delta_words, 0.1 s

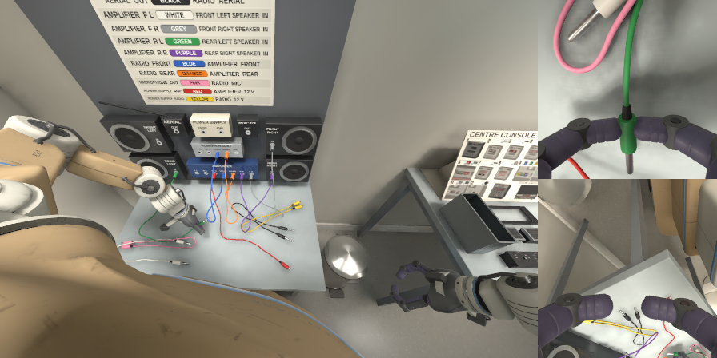R 326 542 98, -33 90 29, -66 0 -75, 20, tips 0 -19 130, 0 18 131. L -278 691 324, 11 99 9, -65 0 76, 6, tips 0 12 128, 0 -11 129. Base. Head 26 50. Camera 713, 0 77 63, 100 0 0

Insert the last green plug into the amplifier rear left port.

R right 0 open 1t500500500i500500500 L up 11 tipaway 0 close 6t500493496i500512494 B500500500
